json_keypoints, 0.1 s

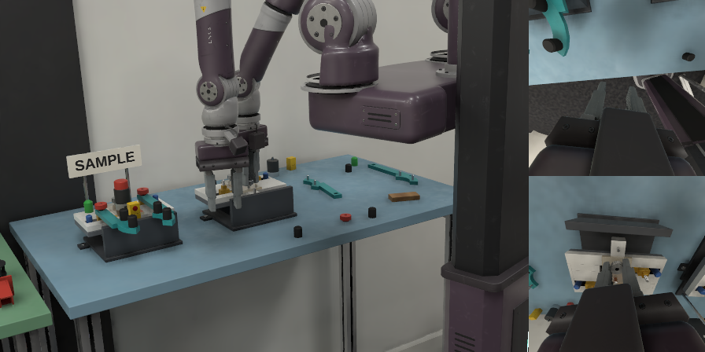R 458 48 91, 1 0 -100, -1 100 0, 22. L 298 259 119, 1 0 -100, -51 -86 -1, 39. Base. Camera -671 1072 527, 70 -66 -27, -70 -71 -5
{"right": {"points": [456.9, 48.1, 210.6, 458.5, 27.7, 90.5, 457.9, 69.3, 90.7]}, "left": {"points": [296.9, 258.6, 239.4, 282.9, 233.2, 119.2, 313.0, 284.4, 119.5]}, "base": [0.0, 0.0, 0.000]}

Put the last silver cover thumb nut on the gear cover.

{"right": {"points": [456.8, 48.1, 206.7, 458.3, 38.5, 86.7, 458.0, 58.5, 86.8]}, "left": {"points": [296.9, 258.5, 239.3, 282.9, 233.2, 119.1, 313.1, 284.4, 119.5]}, "base": [0.1, -0.1, -0.001]}
